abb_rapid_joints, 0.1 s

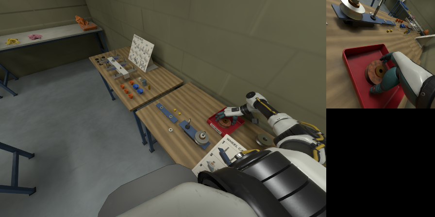R joints -4 66 61 110 -69 -87, 303 -601 29, 0 0 -100, 68 73 0, 92, tips 16 -7 124, 24 101 126, 6 99 125, -10 41 58, -22 41 53. Torso joints 443. Base. Head -22 50. Camera 62 -36 692, 60 -24 -77, -37 -93 0
MoveAbsJ [-4.2,66.5,60.8,109.5,-68.8,-87.2], vmax, fine, tool0;
g_MoveTo 91.9;
Set_thumb [15.6,-6.9,123.9];
Set_index [23.9,101.0,125.5];
Set_middle [6.3,98.9,125.3];
Set_ring [-10.4,40.8,58.3];
Set_little [-22.1,40.8,52.9];
Set_torso [443.4];
Set_base [0.0,0.0,0.0];
Set_head [-22.0,50.0];

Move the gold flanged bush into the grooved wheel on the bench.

MoveAbsJ [-4.2,66.5,60.8,109.6,-68.8,-87.2], vmax, fine, tool0;
g_MoveTo 93.3;
Set_thumb [14.6,-7.2,124.4];
Set_index [24.1,100.8,125.7];
Set_middle [6.3,101.4,125.9];
Set_ring [-10.4,40.8,61.3];
Set_little [-21.1,38.8,56.9];
Set_base [-0.1,-0.1,0.0];
